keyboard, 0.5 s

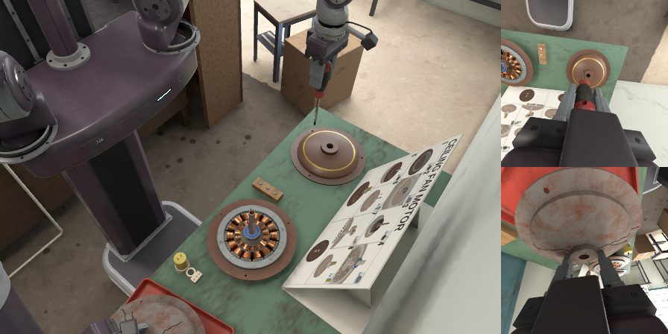R -189 743 157, 42 85 33, -60 -1 80, 48. L 166 593 709, 0 100 0, 67 0 74, 33. Base. Camera 865, 0 80 60, 100 0 0

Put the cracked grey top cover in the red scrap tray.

R> a2 f5 s2 x10 L> x10
